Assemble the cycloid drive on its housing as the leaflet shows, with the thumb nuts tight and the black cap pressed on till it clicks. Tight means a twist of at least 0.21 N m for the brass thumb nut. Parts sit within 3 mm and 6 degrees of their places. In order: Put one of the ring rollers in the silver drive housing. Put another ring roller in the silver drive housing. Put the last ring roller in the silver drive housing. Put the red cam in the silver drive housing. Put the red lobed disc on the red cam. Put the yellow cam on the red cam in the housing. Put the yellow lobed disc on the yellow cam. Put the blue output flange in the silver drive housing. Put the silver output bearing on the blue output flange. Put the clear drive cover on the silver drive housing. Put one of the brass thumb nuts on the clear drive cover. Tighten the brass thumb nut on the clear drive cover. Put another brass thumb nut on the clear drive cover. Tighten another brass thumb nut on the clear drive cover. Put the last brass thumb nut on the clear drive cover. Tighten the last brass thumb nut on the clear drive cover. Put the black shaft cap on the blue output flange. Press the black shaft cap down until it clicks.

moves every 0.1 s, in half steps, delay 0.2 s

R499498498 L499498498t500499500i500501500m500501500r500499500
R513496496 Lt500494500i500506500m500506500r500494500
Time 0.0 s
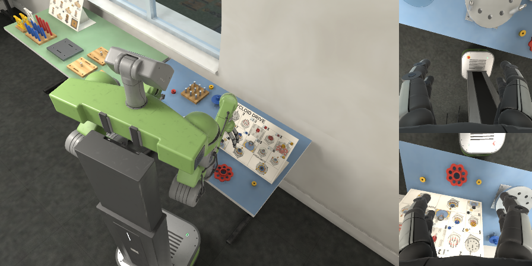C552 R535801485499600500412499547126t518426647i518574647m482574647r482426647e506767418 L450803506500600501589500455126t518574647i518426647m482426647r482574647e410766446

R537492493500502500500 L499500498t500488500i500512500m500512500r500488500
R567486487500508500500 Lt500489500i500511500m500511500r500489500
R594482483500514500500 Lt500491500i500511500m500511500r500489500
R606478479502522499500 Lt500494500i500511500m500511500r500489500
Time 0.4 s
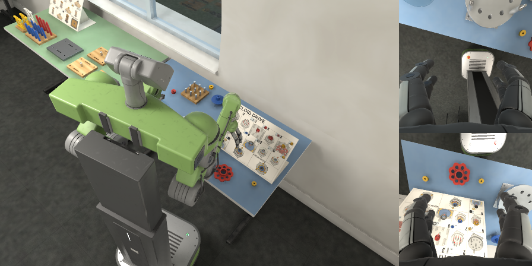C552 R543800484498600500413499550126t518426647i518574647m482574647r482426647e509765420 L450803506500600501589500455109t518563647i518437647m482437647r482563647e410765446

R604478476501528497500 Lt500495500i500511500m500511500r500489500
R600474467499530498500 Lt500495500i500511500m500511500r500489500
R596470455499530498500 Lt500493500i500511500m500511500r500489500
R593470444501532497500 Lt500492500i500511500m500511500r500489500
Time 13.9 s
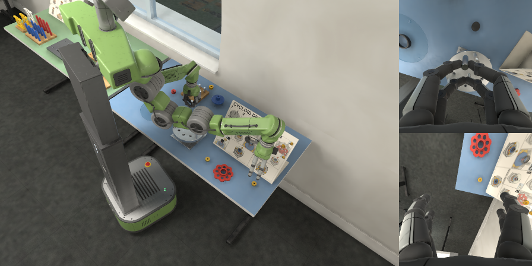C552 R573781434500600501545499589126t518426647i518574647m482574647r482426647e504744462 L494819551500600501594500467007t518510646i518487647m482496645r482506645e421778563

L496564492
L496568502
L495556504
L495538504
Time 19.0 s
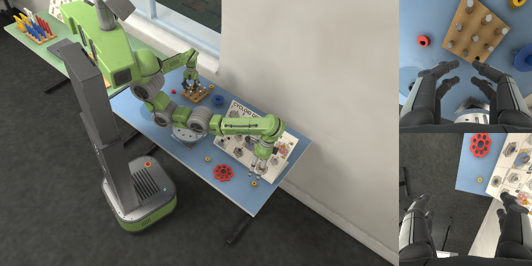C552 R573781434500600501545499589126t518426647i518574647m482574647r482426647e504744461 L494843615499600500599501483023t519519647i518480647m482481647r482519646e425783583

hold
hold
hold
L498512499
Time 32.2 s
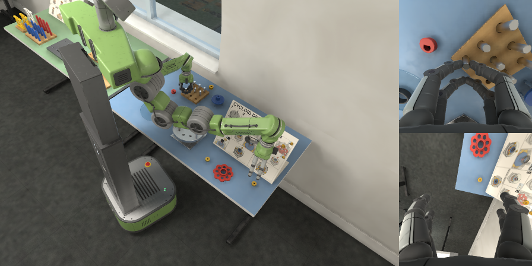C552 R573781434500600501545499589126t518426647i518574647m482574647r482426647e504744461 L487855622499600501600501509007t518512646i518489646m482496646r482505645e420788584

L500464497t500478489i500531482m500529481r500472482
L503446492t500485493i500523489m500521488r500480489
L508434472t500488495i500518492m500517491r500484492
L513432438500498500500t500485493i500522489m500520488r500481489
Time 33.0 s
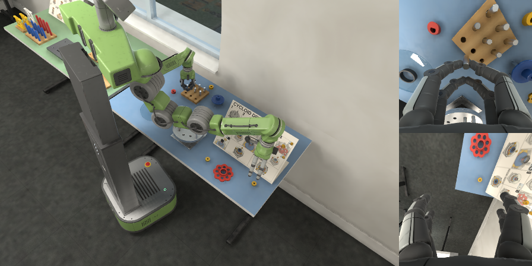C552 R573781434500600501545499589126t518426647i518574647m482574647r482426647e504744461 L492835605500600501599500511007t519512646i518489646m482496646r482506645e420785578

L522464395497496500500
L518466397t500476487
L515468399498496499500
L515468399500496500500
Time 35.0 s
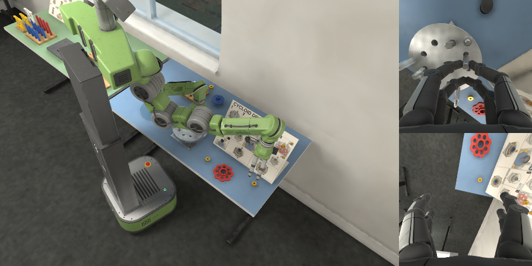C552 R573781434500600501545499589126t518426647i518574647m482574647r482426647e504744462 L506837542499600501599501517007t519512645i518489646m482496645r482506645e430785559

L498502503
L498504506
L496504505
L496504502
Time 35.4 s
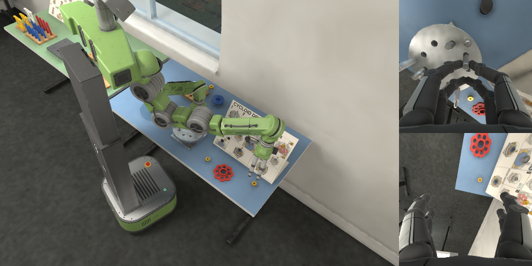C552 R573781434500600501545499589126t518426647i518574647m482574647r482426647e504744462 L506838542499600501599501517007t519512645i518489646m482496645r482506645e430785559

L497504500
L499504502
hold
hold
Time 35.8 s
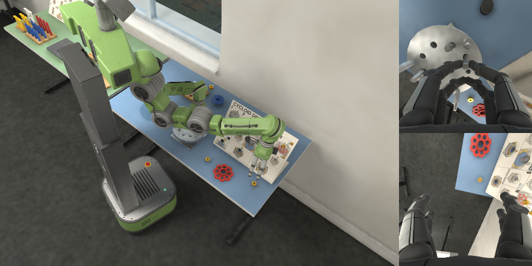C552 R573781434500600501545499589126t518426647i518574647m482574647r482426647e504744462 L506839543499600501599501517007t519512645i518489646m482496645r482506645e430785559

hold
L497506500
L497512500
L497512500
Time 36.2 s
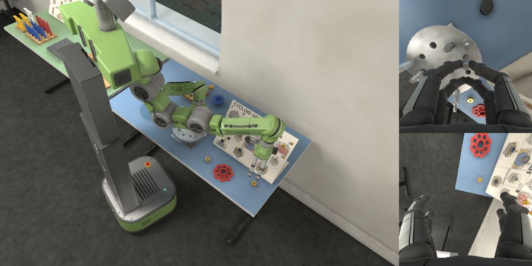C552 R573781434500600501545499589126t518426647i518574647m482574647r482426647e504744462 L506840543499600501599501517007t519512645i518489646m482496645r482506645e430785559

L499506502
L496502502
hold
L497500500
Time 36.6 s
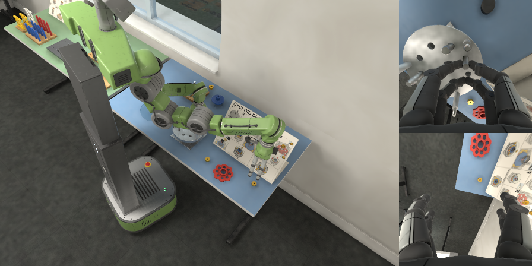C552 R573781434500600501545499589126t518426647i518574647m482574647r482426647e504744462 L506842543499600501599501517007t519512645i518489646m482496645r482506645e429786559

hold
Lt500482491i500528485m500525484r500475485
Lt500494498i500510496m500509496r500491496
Lt500501500i500499500m500499500r500501500
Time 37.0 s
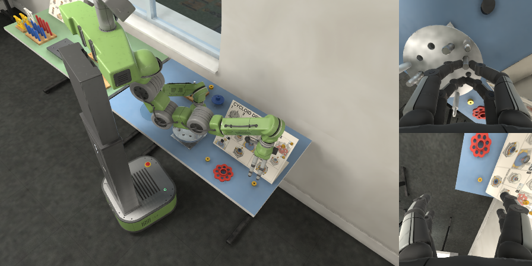C552 R573781434500600501545499589126t518426647i518574647m482574647r482426647e504744462 L506842543499600501599501517007t519512645i518489646m482496645r482506645e429786559

L496500502500498500500t500501500i500499500m500499500r500501500
L496498502t500501500i500499500m500499500r500501500
L499488502t500502500i500498500m500499500r500502500
L500474500t500506500i500495500m500494500r500507500
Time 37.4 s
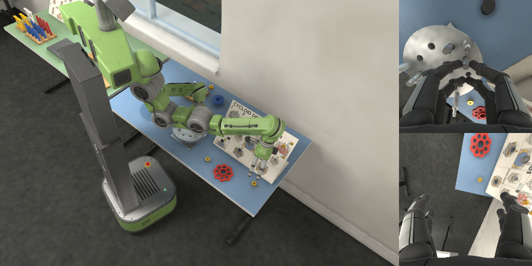C552 R573781434500600501545499589126t518426647i518574647m482574647r482426647e504744462 L505841543499600501598501518012t519514646i518486647m482493646r482508646e429786559

L497450500t500507500i500494499m500488500r500510500
L498432506t500504500
L500440537500504500500t500500501i500498500r500506501
L500458572500508500500
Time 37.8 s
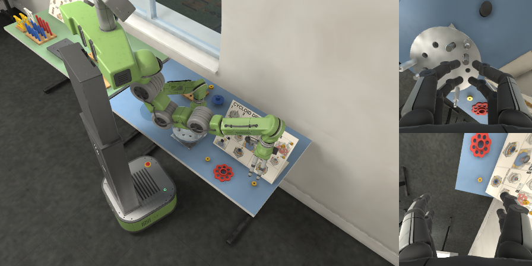C552 R573781434500600501545499589126t518426647i518574647m482574647r482426647e504744462 L506831544500600500598500517024t519521646i518481646m482483646r482517646e430783559

L502482598500512500500t500499500m500498500
L506498611500514500500
L506508614502516501500
L506512614502516501500
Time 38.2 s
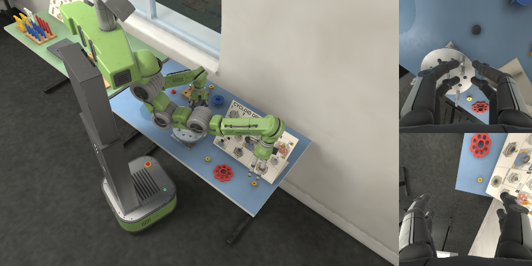C552 R573781434500600501545499589126t518426647i518574647m482574647r482426647e504744462 L507828562500600500600500510023t519519646i518480647m482481646r482519647e430781566

L504512612501516498500
L504508612501518498500
L504508610501518498500
L504512610503516500500
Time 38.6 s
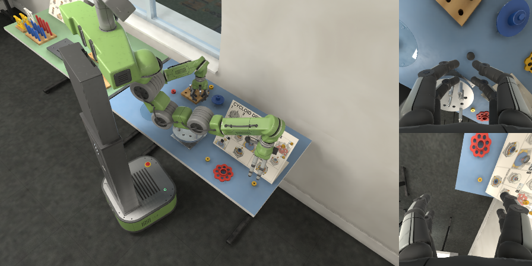C552 R573781434500600501545499589126t518426647i518574647m482574647r482426647e504744462 L508830589499600500600501496023t519519646i518480647m482480646r482519647e433780574

L505520608503514500500
L507526602501514498500
L502546578501510498500
L498564550501506498500
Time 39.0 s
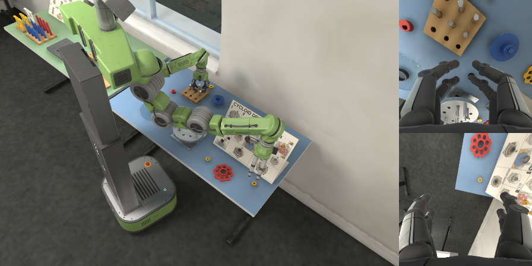C552 R573781434500600501545499589126t518426647i518574647m482574647r482426647e504744461 L510836611499600500599501485023t519519646i518481647m482480646r482519647e437777584

L498564523
L502548507
L501526498
hold
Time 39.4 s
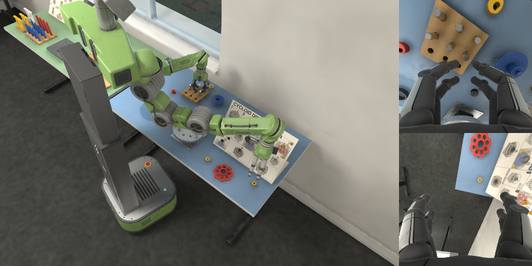C552 R573781434500600501545499589126t518426647i518574647m482574647r482426647e504744461 L510847616499600500599501483023t519519646i518481647m482480646r482519647e439778587

hold
L497500500
L497500500
L497502500
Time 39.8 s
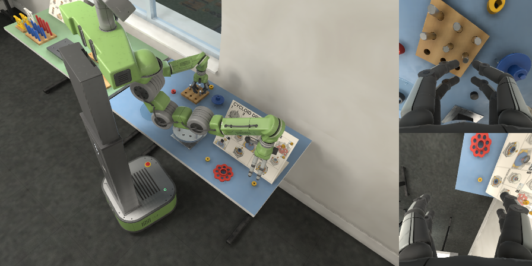C552 R573781434500600501545499589126t518426647i518574647m482574647r482426647e504744461 L510848616500600501599500483023t519519646i518481647m482480646r482519647e439778587

L499514502
L499526502
L499526502
L497520500
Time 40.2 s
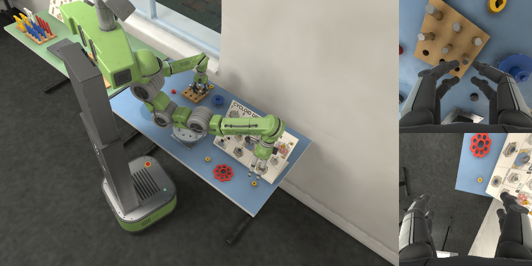C552 R573781434500600501545499589126t518426647i518574647m482574647r482426647e504744461 L510852616499600501599501483023t519519646i518481647m482480646r482519647e440779587

L497512500
L496506499
hold
L497500500
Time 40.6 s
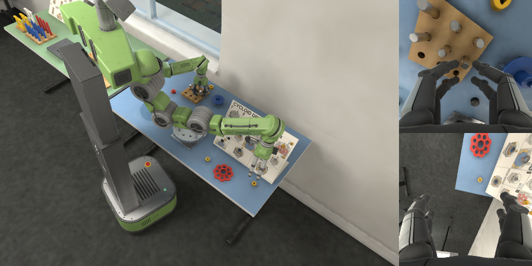C552 R573781434500600501545499589126t518426647i518574647m482574647r482426647e504744461 L510855616500600501599501483023t519519646i518481647m482480646r482519647e440779587

hold
hold
Lt500498500i500503500m500502500r500497500
Lt500496500i500505500m500504500r500495500
Lt500496500i500505500r500495500
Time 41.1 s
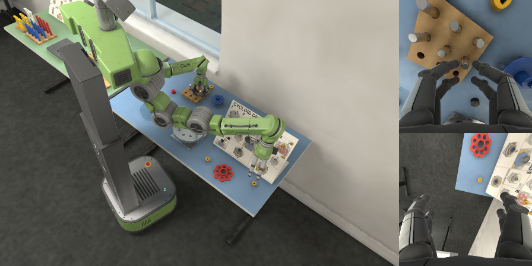C552 R573781434500600501545499589126t518426647i518574647m482574647r482426647e504744461 L510855616500600501599500483022t519519646i518481647m482481646r482519647e440779587

Lt500496500i500505500m500504500r500495500
Lt500496500i500505500m500504500r500495500
Lt500496500i500505500m500504500r500495500
L497498500t500501500i500500499m500504500r500494500
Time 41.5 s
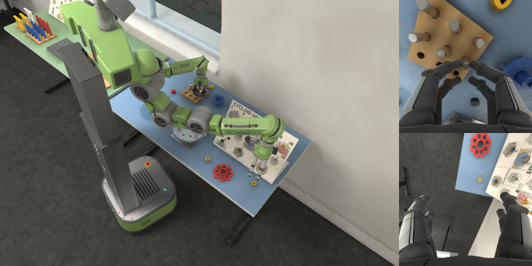C552 R573781434500600501545499589126t518426647i518574647m482574647r482426647e504744461 L510855616500600501599500483012t519514646i518486647m482485646r482513647e440779587

Lt500501500i500500499m500504500r500494500
Lm500504501r500494500
Lm500504500
Lm500505500
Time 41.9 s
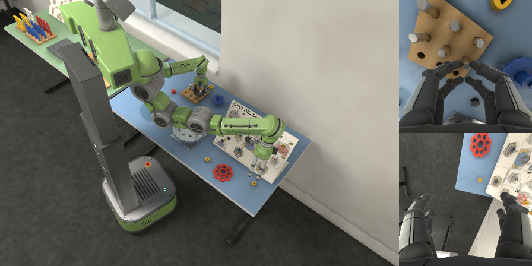C552 R573781434500600501545499589126t518426647i518574647m482574647r482426647e504744461 L510855616500600501599500483012t519515647i518486647m482490647r482506647e440779587

Lt500495498i500506498m500507497r500493497
Lt500485494i500520491m500520489r500479488
L497496500t500477488i500532482m500531480r500467478
L496488499t500476487i500534479m500534477r500465475
L494474498t500476487i500534479
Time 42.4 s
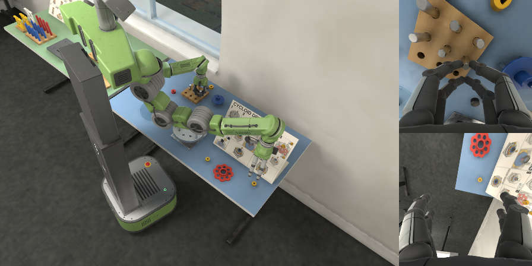C552 R573781434500600501545499589126t518426647i518574647m482574647r482426647e504744461 L510855616500600501599500483007t519512646i518488646m482493646r482503646e440779587

L492456494
L491438486500504500500
L485432459500510500500
L481432434500516500500
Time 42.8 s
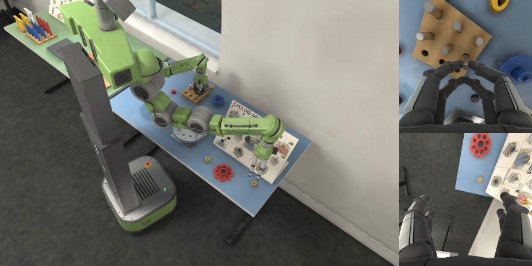C552 R573781434500600501545499589126t518426647i518574647m482574647r482426647e504744461 L509848615500600501599500483007t519511646i518489646m482493646r482503646e437779586

L476438418499524502500
L476442411499528502500
L478450405500532503500
L479456403500532503500
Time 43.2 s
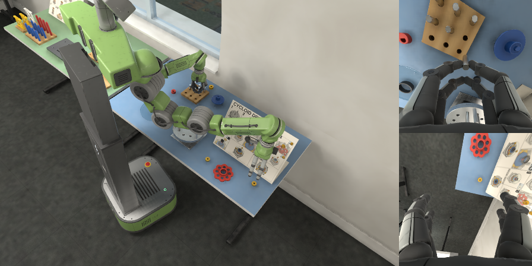C552 R573781434500600501545499589126t518426647i518574647m482574647r482426647e504744461 L505834601501600501595499470007t519511646i518489646m482493646r482503646e431780578

L478458405499532502500
L478458405499532502500
L479462400498534503500
L481466397498534503500
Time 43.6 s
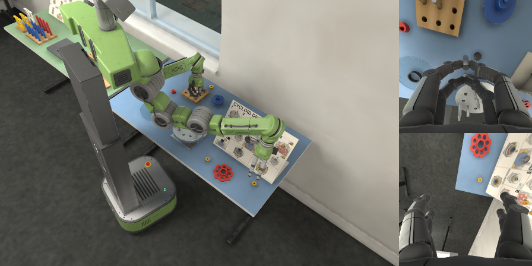C552 R573781434500600501545499589126t518426647i518574647m482574647r482426647e504744462 L501825581501600502586500449007t519511646i518489646m482493646r482503646e426779571

L481470397499532502500
L480474396499532502500
L478480395497532500500
L477486396497532500500
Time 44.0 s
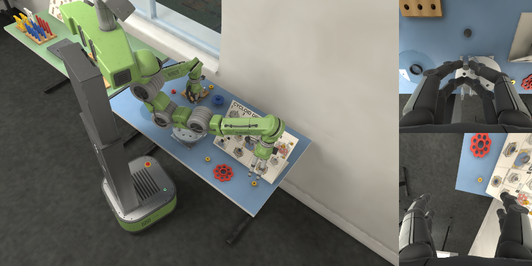C552 R573781434500600501545499589126t518426647i518574647m482574647r482426647e504744462 L497818560501600502571501430007t519511646i518489646m482493646r482503646e423776564

L474490397499532502500e495488469
L476494398500530500500e499488467
L478506402498524499500e502498467
L479520410497518500500e504508471
